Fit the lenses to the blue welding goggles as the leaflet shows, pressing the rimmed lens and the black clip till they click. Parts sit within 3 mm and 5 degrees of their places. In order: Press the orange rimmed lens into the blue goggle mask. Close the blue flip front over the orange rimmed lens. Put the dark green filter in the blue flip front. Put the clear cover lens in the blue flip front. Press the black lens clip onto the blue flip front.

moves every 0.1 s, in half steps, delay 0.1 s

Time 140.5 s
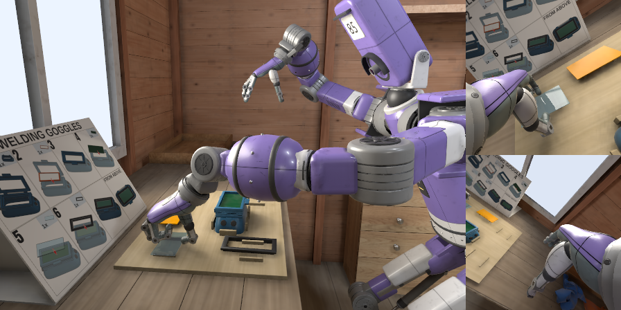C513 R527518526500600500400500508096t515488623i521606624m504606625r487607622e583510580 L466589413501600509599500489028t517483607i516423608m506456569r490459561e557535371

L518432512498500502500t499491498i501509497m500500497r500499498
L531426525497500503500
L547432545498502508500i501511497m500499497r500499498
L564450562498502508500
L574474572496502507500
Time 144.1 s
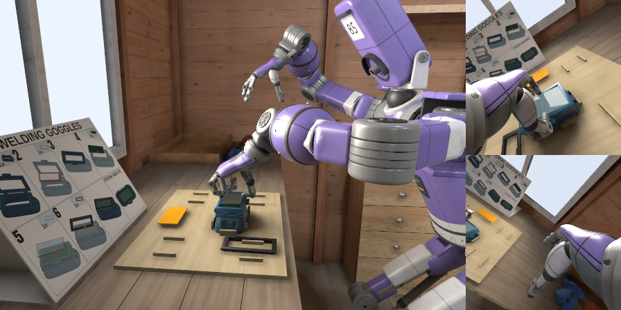C513 R527518526500600500400500508096t515488623i521606624m504606625r487607622e583510580 L501577448501600509599500486028t515481607i516422608m506455562r490457556e557529371

Lt500494498i501509497
L500498500t500498499i500503499
L500494500t500501500i500499501
L500490500t500502501i500498503
L500482500i500498504
L500474500t500503502i500499501m500501504r500501503
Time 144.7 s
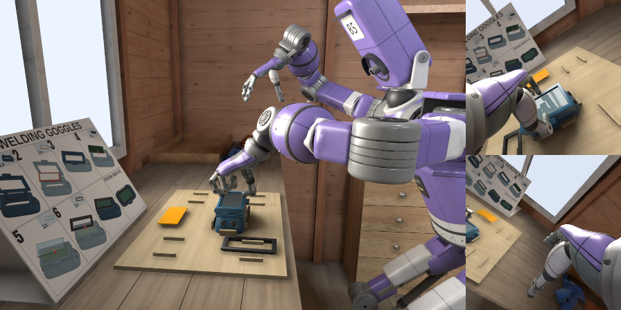C513 R527518526500600500400500508096t515488623i521606624m504606625r487607622e583510580 L501575448501600509599500486030t515483608i516420611m506455562r490457556e557528371

L500472502i500500499m500502507r500501505
L500474502m500501509r500501505
L500482500t501501500r500501505
L500488500m500499504r500501505
Lm500500502r500502504
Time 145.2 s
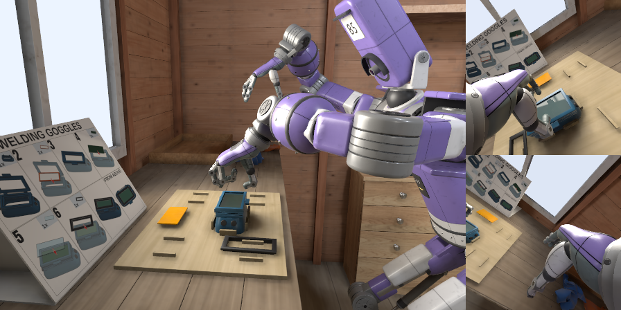C513 R527518526500600500400500508096t515488623i521606624m504606625r487607622e583510580 L501570448501600509599500486032t515486609i516420610m506457572r490459563e557526371

Lm500500502
hold
Lr500500501
hold
Lt500502503i500497504m500500504
Lt501509511i501488512m499495523
Lt501517515i504480514m499472544
Lt498522510i505480508m500448543
